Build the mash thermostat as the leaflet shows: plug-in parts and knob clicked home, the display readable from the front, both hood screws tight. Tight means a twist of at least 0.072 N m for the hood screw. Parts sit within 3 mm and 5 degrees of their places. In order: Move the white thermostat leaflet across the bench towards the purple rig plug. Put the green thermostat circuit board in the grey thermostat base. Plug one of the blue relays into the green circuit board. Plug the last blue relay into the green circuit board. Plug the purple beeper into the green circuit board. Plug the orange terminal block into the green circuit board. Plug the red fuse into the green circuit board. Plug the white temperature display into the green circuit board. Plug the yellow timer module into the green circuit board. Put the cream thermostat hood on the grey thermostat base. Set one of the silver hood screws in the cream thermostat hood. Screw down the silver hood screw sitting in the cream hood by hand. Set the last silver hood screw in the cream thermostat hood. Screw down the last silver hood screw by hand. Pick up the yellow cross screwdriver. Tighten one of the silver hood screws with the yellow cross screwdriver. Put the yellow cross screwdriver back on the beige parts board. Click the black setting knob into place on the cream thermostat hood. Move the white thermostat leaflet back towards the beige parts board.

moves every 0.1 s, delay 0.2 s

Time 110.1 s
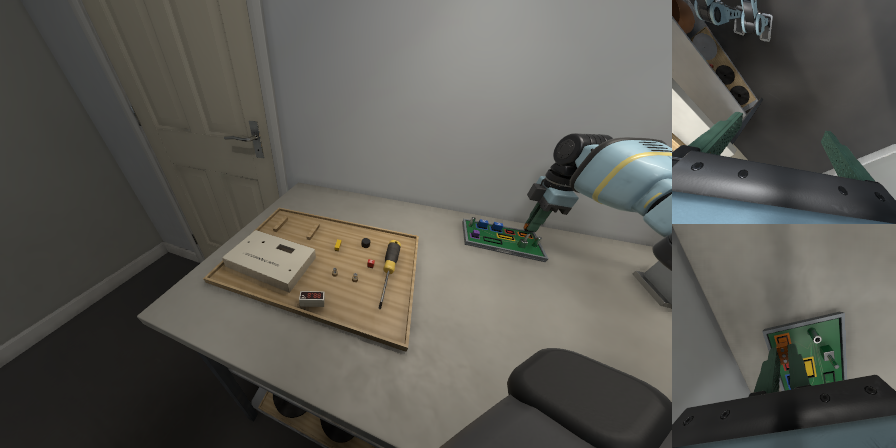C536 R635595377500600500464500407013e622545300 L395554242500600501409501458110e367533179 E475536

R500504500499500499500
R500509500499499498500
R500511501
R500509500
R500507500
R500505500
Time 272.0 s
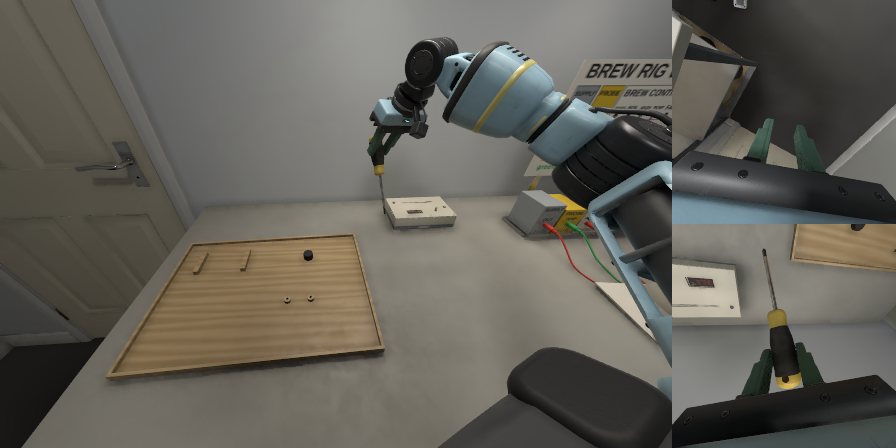C536 R527546398468582546412491454032e594528317 L337581258500600500409500458030e366537188 E475536

R533492523523493509500e536517484
R531496519521494508500e533516482
R526500515518495506500
R516508511511497504500
R507513506
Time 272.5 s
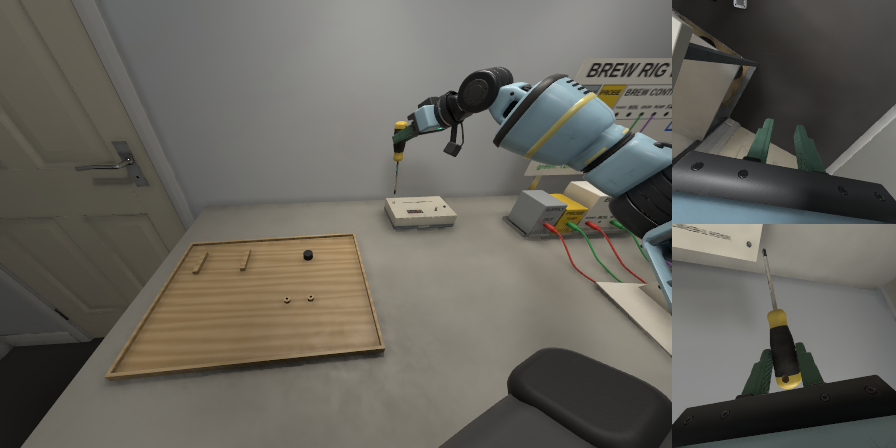C536 R543543409450554568419499441032e611536309 L337580258500600500409500458030e365537188 E475536

R501515503
R500514501500500500500
R500509500
hold
hold
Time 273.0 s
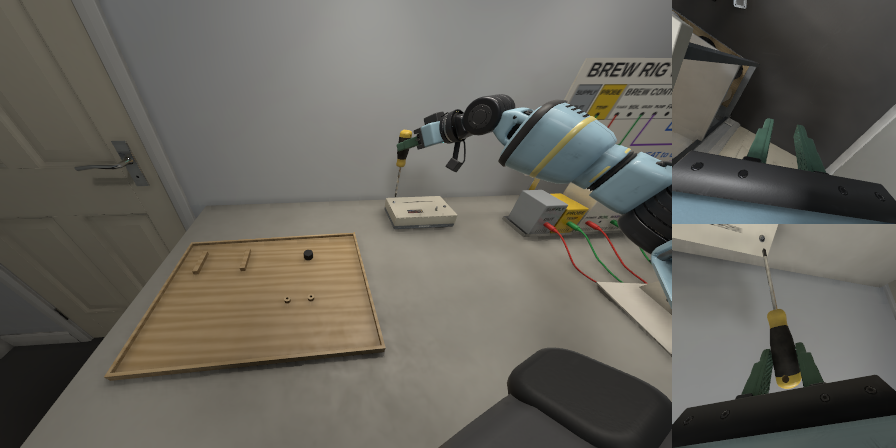C536 R545550411448550569420500440032e613540308 L337580258500600500409500458030e366537188 E475536

hold
R500500500
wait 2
R499504501
R498508501
R498509501500500499500
R499508501
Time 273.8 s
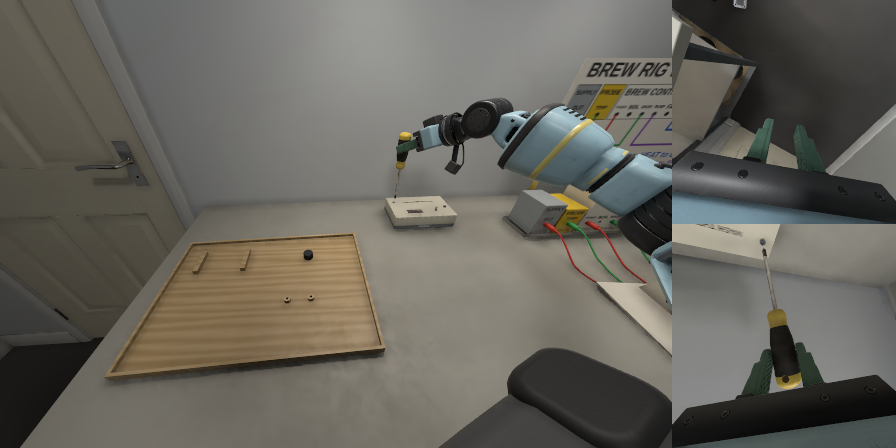C536 R545551411448550569420500440032e613540308 L337580258500600500409500458030e366537188 E475536

R500506500
R500505500
hold
R500505501
hold
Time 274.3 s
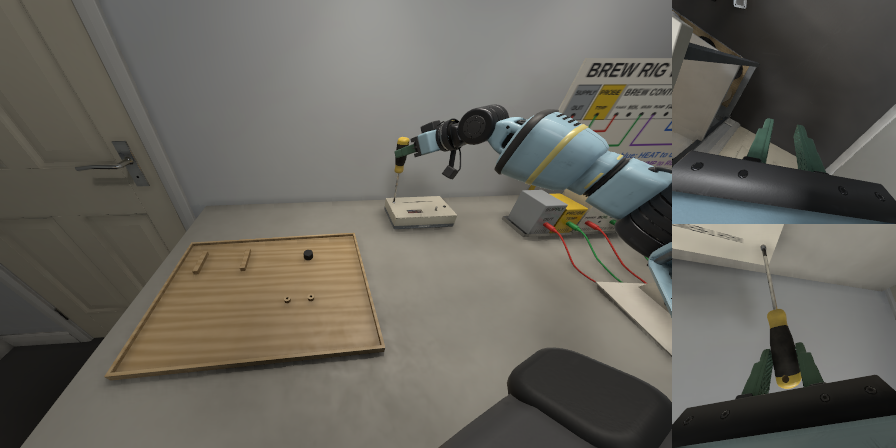C536 R545553411449550570420500440032e613541308 L337580258500600500409500458030e366537188 E475536

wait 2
R501505502499510500500
R501506502499521500500
R501506501499525499500
R502506501499526500500
R502506502498526500500e485495510
R502506501498526500500e480494513
